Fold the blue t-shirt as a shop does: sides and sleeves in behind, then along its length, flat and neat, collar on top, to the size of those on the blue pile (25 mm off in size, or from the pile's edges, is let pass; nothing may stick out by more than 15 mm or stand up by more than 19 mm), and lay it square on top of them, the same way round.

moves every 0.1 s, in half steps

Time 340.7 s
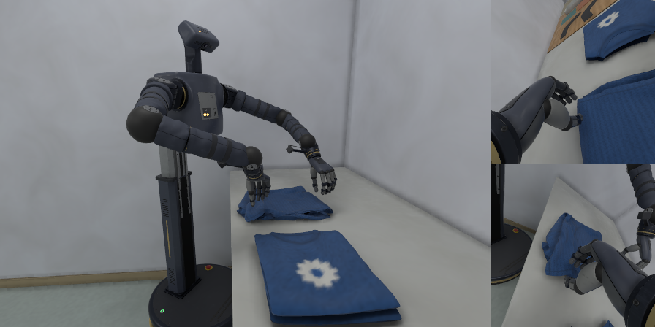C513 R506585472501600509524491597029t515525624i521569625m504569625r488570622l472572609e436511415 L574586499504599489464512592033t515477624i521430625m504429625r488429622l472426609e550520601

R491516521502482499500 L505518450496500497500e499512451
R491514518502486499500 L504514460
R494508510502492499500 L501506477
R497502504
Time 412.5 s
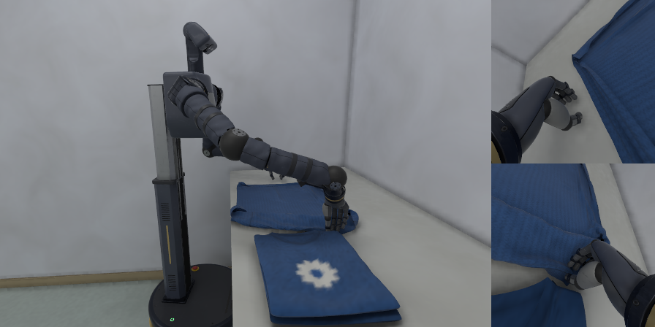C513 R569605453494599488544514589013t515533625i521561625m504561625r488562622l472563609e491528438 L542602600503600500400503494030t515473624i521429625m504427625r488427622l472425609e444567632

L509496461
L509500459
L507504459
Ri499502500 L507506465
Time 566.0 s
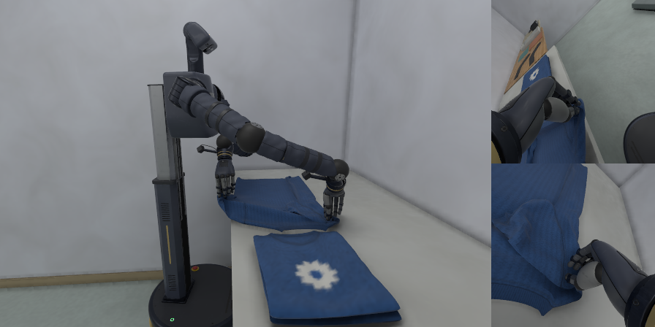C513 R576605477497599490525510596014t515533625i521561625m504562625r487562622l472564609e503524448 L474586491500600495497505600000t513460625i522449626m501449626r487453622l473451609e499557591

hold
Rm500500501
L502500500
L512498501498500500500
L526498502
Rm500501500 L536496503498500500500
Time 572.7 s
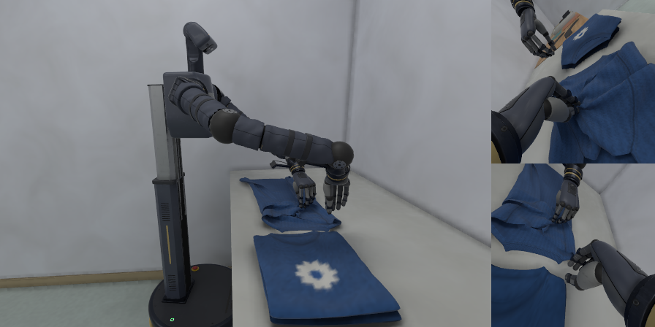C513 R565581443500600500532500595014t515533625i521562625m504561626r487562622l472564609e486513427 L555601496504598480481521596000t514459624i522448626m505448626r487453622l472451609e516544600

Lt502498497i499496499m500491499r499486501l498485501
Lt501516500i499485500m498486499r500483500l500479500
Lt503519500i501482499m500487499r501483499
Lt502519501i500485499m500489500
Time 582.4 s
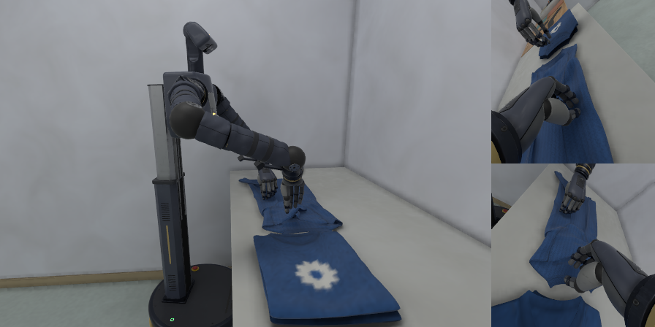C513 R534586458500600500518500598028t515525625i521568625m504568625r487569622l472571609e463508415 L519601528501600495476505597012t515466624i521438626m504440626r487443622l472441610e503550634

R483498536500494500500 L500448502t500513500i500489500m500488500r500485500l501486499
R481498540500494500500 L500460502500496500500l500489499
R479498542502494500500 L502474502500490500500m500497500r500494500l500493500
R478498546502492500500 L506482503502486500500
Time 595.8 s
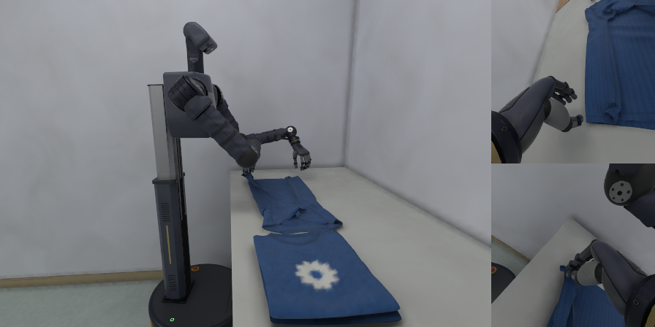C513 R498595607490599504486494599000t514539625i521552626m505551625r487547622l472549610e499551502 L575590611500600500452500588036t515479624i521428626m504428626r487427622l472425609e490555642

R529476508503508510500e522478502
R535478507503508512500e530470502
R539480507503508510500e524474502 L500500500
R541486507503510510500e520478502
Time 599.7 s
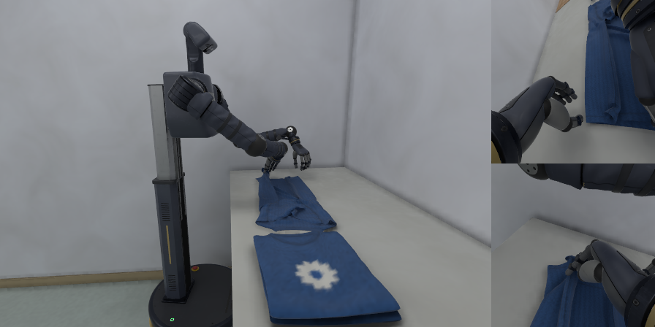C513 R527596610467593519510484598000t510567612i520539621m504581625r488580621l472583609e508540508 L575590611500600500452500588036t515479624i521428626m504428626r487427622l472425609e490554642

R517512493
R516514495
R516516495e503494508
R514516495e505492508
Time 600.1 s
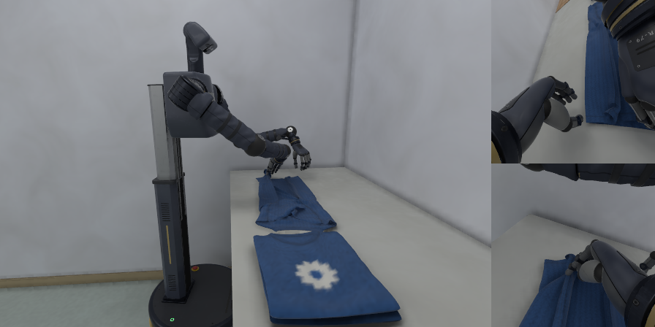C513 R530599608467593519510484598000t510567612i520539621m504581625r488580621l472583609e508540510 L575590611500600500452500588036t515479624i521428626m504428626r487427622l472425609e490555642

R514516495e503494508
R510514497e499498510
R508510497e497500508
R504506500e499500506
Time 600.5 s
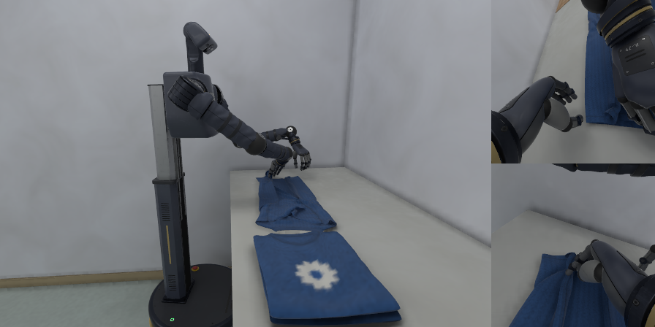C513 R533602608467593519510484598000t510567612i520539621m504581625r488580621l472583609e508539512 L575590611500600500452500588036t515479624i521428626m504428626r487427622l472425609e490555642

hold
hold
R500500498
hold
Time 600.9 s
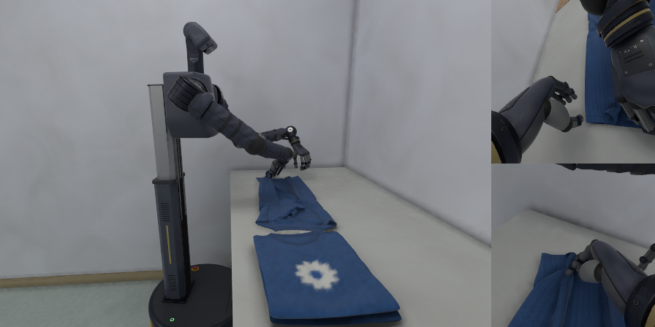C513 R533602607467593519510484598000t510567612i520539621m504581625r488580621l472583609e508539512 L575590611500600500452500588036t515479624i521428626m504428626r487427622l472425609e490555642

Rt505478509i501513503m500487500r500489500l500488501
Rt503457512i502532505m500494500r500494500l500494500
Rt501460511i502530505r500497500
Rt503468507i501521503
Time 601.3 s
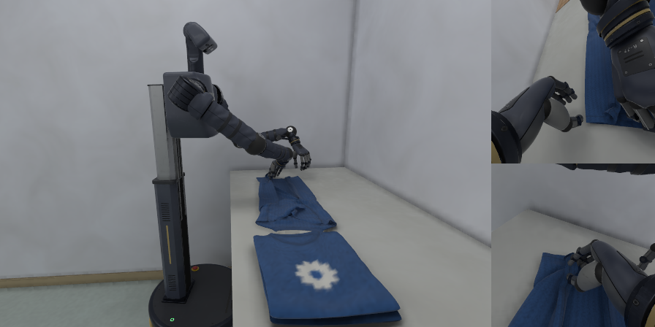C513 R533602607467593519510484598026t512529623i522567626m504574625r488574622l472576609e508539512 L575590611501600500452500588036t515479624i521428626m504428626r487427622l472425609e490555642

Rt503485502i499511500
Ri499506500
Rt502495500
hold
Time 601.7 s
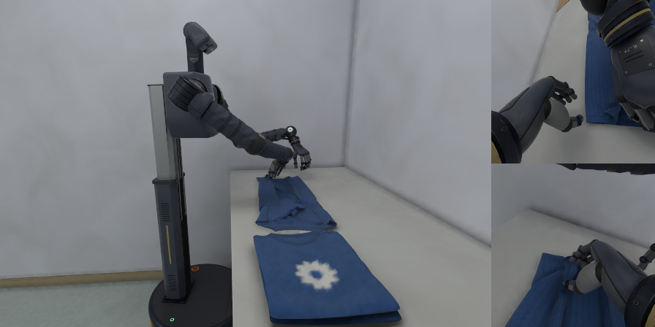C513 R533602607467593519510484598039t515520625i521574626m504574625r488574622l472577609e508539512 L575590611500600500452500588036t515479624i521428626m504428626r487427622l472425609e490555642

Ri500501500
Rt499500500
Rt499501500
hold
R500498500t500501500
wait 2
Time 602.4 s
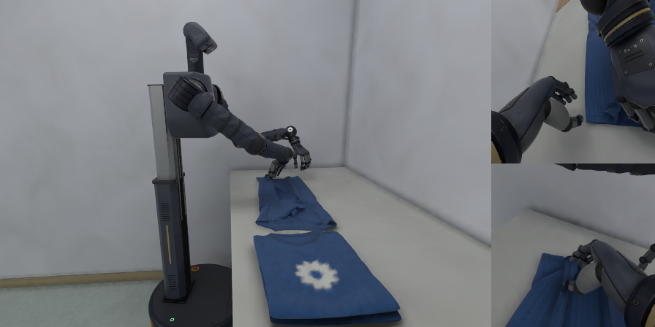C513 R533602608467593519510484598041t515519625i521574626m504575625r488574622l472577609e508539512 L575590611500600500452500588036t515479624i521428626m504428626r487427622l472425609e490555642

hold
hold
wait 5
R498482500500500498500t500509500i500491500m500491500r500492500l500491500
R496466500498498494500t500513500i500487500m500488500r500488500l500488500
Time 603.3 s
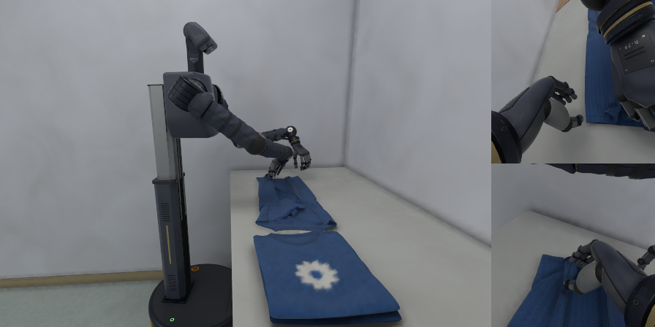C513 R533600608468593518510484598031t515524625i521569626m504570626r488570622l472571609e508539511 L575590611500600500452501588036t515479624i521428626m504428626r487427622l472425609e490555642

R496458498495496492500t500509500i500491500m500491500r500492500l500492500
R492458499495496490500t501515496i500492498m500496499r500493500l500494500
R488468497495496488500t500502500i500497500m500497500r500497500l500497500
R482480496495494488500t501506498i500495499m500497499r500494500l500494500
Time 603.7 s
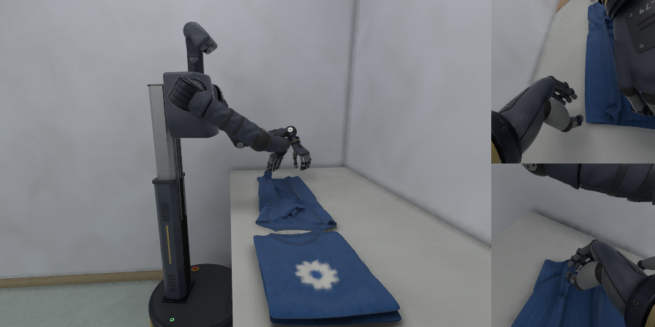C513 R531592607475596514506487599011t515535623i521560625m504562625r488561622l472563609e513534506 L575590611500600500452501588036t515479624i521428626m504428626r487427622l472425609e490555642

R473486494495492486500t502516494i499489497m500494498r500495500l500495500
R461488493495492486500t500502499i500498499m500499499r500497500
R451490488493492485500t500507498i500496499m500498499r500497500l501497500e506494475
R443492485495492484500t501509497i500495498m500497499e494514474
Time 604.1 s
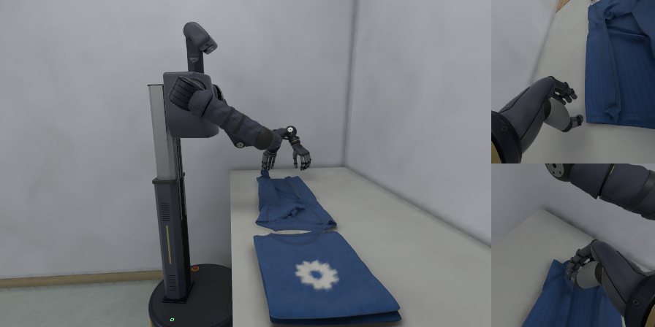C513 R523590605486599508498492600000t516543621i521554624m504559624r488556622l472558609e515532501 L575590611500600500452501588036t515479624i521428626m504428626r487427622l472425609e490555642

R439492485495492486500t499491503i500506501m500502501r500504500l500505500e488522475
R434494483495494486500i500506502m500503502e490518481
R434496483495494488500e485524483
R437498485495494490500r500502500e481528488
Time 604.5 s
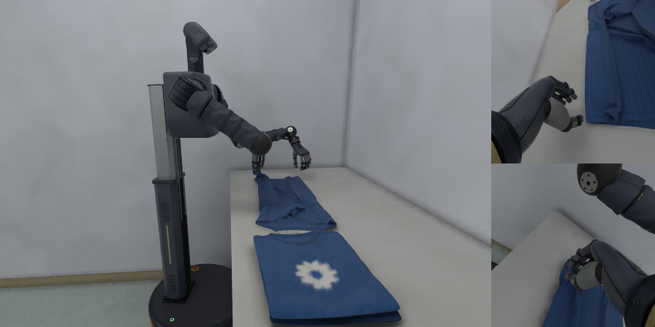C513 R509589601495600504493495600012t515534624i521560626m504561625r488561622l472563609e512537496 L575590611500600500452500588036t515479624i521428626m504428626r487427622l472425609e490555642

R443498485495494490500e485520491
R451498488497496492500
R471500492498498496500
R490502497
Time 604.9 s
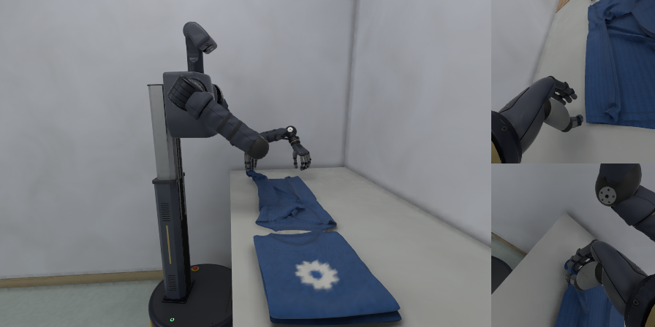C513 R501589599500600502491498600013t515533624i521560626m504561625r488561622l472563609e509540495 L575590611501600500452500588036t515479624i521428626m504428626r487427622l472425609e490554642

hold
hold
hold
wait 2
R493500493t500492500i500508500m500507500r500507500l500507500
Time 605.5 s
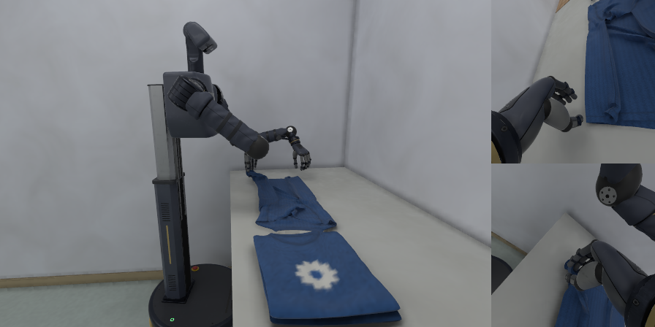C513 R501589599499600502491498600013t515533624i521560626m504561625r488561622l472563609e509540495 L575590611500600500452500588036t515479624i521428626m504428626r487427622l472425609e490554642

R487500485500502500500t500486500i500514500m500513500r500513500l500511500
R480502478r500510500l500511500
R478502474500504500500r500507500l500507500
R476502472
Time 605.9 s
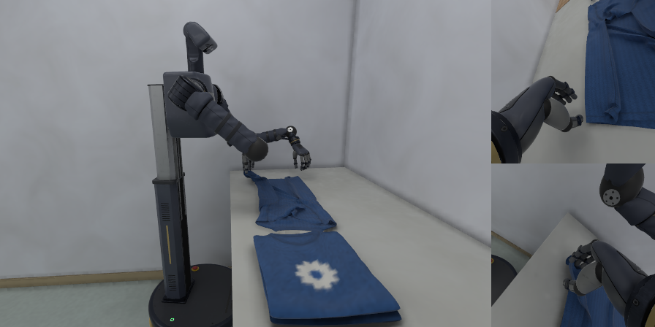C513 R497589595499600502492498600039t515520624i521574626m504574626r488574622l472576609e508542491 L575590611500600500452500588036t515479624i521428626m504428626r487427622l472425609e490554642

R473502470500504500500
R471504470
R473504470500504500500
R475502470
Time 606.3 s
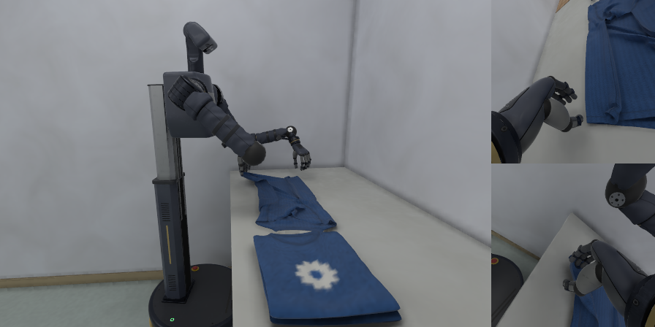C513 R492590589500600502495498600040t515519624i521574626m504574626r488575622l472577609e505544484 L575590611500600500452501588036t515479624i521428626m504428626r487427622l472425609e490554642

R476500474500504500500
R480502478
R485502483
R491500491
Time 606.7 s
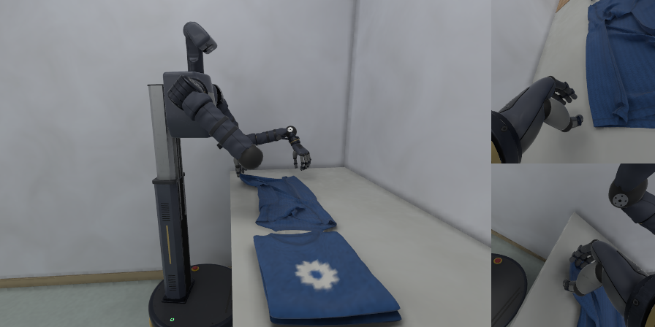C513 R488590584500600502497498600040t515519624i521574626m504574626r488575622l472577609e502546480 L575590611500600500452500588036t515479624i521428626m504428626r487427622l472425609e490554642

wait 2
R500500500
hold
Rm501500500
Rm501500499
R502500506
R509498515500502502500
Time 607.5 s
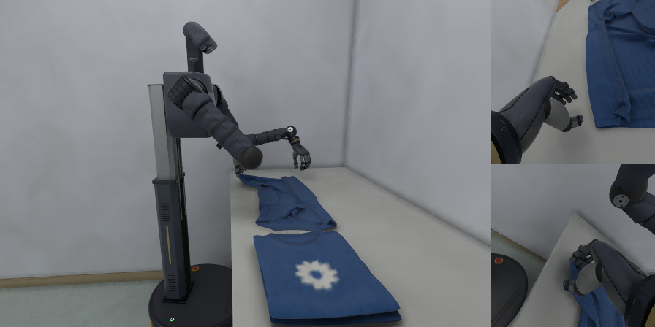C513 R487590584500600502497498600040t515519624i521574626m504574625r488575622l472577609e502546480 L575590611500600500452500588036t515479624i521428626m504428626r487427622l472425609e490554642

R516498525
R519496531502500504500
R523496532
R527496534502500504500
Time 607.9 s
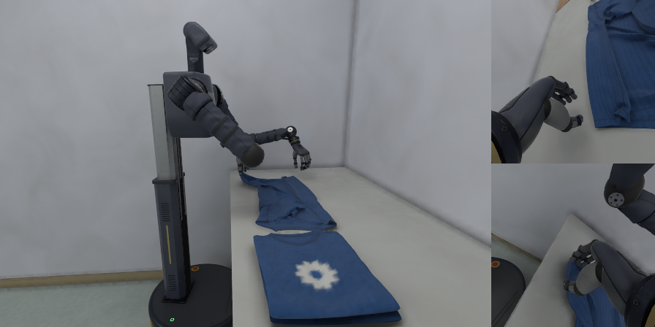C513 R491590590498600503498497600040t515519624i521574626m505574625r488575622l472577609e504545485 L575590611500600500452500588036t515479624i521428626m504428626r487427622l472425609e490554642

R529498534502500504500m500500501
R533496533502500504500
R539496531502500506500i500500499
R541498529503502508500m499500500
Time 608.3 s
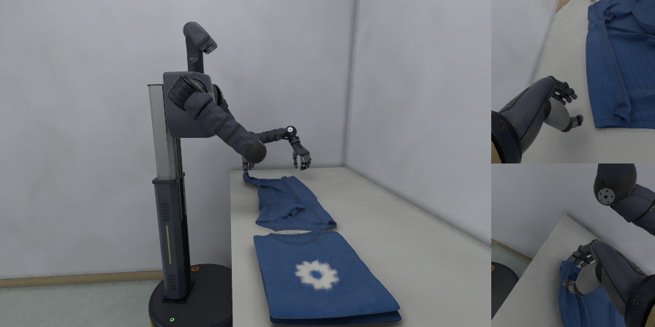C513 R497589596494600504498496600040t515519624i521574626m504574626r488575622l472577609e507543491 L575590611501600500452500588036t515479624i521428626m504428626r487427622l472425609e490554642

R544500526505502508500e514484521
R550500526505504510500
R552500522505504514500i500500501
R554500518505504514500
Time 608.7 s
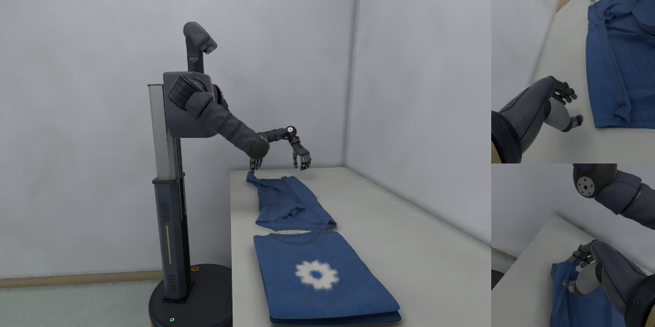C513 R508589603486599508500492600040t515519624i521574625m504574625r488575622l472577609e509540496 L575590611501600500452500588036t515479624i521428626m504428626r487427622l472425609e490554642

R553500516507504513500
R549504512507506511500
R545508508505506510500
R541514509505504510500
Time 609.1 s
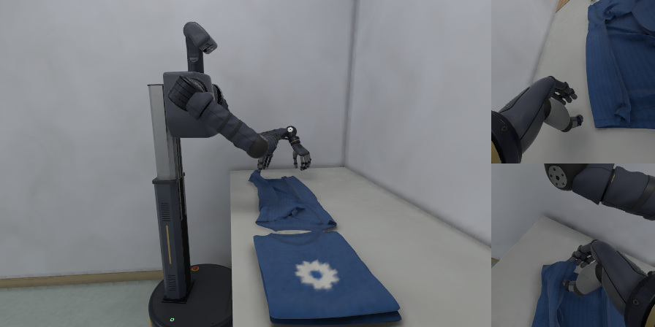C513 R519590606477597513505488599040t515519624i521574626m504574625r488575622l472577609e509540500 L575590611501600500452500588036t515479624i521428626m504428626r487427622l472425609e490554642

R537520507507504509500e497502516
R533522505507504507500e501496514
R528522502504504506500e501496514
R524520502504504506500
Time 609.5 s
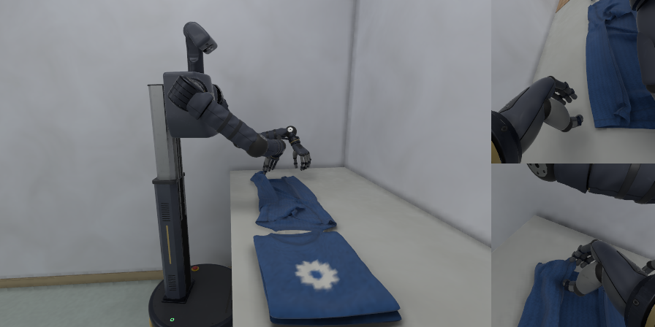C513 R526594607471594517508485598040t515519624i521574626m504574625r488575622l472577609e509540503 L575590611501600500452500588036t515479624i521428626m504428626r487427622l472425609e490554642

R516514501
hold
R502502500
hold
hold
